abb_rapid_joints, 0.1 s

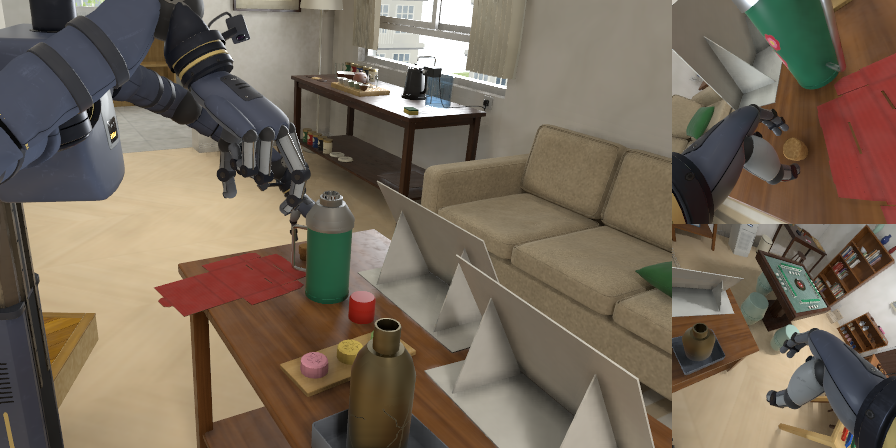R joints 102 101 -66 127 77 -102 56, 350 -482 521, 0 0 -100, 79 -61 0, 65, tips 15 7 124, 24 86 126, 6 86 126, -10 40 66, -22 39 60. L joints 50 54 -82 56 128 -36 -75, 555 410 59, 0 0 -100, -71 70 0, 56, tips 15 -11 124, 23 -82 125, 6 -83 126, -10 -40 66, -21 -40 59. Torso joints 819. Camera 297 -1121 749, 20 90 -38, 98 -20 5
T_ROB_R: MoveAbsJ [102.1,101.3,-65.8,127.4,76.8,-102.0,55.7], vmax, fine, tool0;
T_ROB_R: g_MoveTo 64.5;
T_ROB_R: Set_thumb [14.8,6.9,124.5];
T_ROB_R: Set_index [23.5,86.3,125.5];
T_ROB_R: Set_middle [6.4,86.5,125.6];
T_ROB_R: Set_ring [-9.7,40.2,65.8];
T_ROB_R: Set_little [-21.7,39.4,59.6];
T_ROB_L: MoveAbsJ [49.9,54.0,-81.9,55.6,128.4,-36.0,-74.6], vmax, fine, tool0;
T_ROB_L: g_MoveTo 56.1;
T_ROB_L: Set_thumb [14.9,-11.5,124.2];
T_ROB_L: Set_index [23.3,-82.4,125.4];
T_ROB_L: Set_middle [5.9,-82.8,125.7];
T_ROB_L: Set_ring [-9.7,-40.3,65.9];
T_ROB_L: Set_little [-21.4,-39.6,59.3];
Set_torso [819.3];

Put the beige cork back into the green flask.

T_ROB_R: g_MoveTo 64.2;
T_ROB_R: Set_thumb [14.9,7.2,124.4];
T_ROB_R: Set_index [24.0,86.3,125.5];
T_ROB_R: Set_middle [6.5,85.9,125.6];
T_ROB_R: Set_ring [-9.8,40.7,65.3];
T_ROB_R: Set_little [-21.4,39.5,58.9];
T_ROB_L: MoveAbsJ [48.0,51.6,-80.2,51.7,129.6,-36.4,-77.6], vmax, fine, tool0;
T_ROB_L: g_MoveTo 45.0;
T_ROB_L: Set_thumb [14.9,-19.5,124.2];
T_ROB_L: Set_index [23.4,-74.4,125.4];
T_ROB_L: Set_middle [5.9,-74.3,125.7];
T_ROB_L: Set_ring [-10.3,-40.0,66.0];
T_ROB_L: Set_little [-21.0,-39.7,59.5];
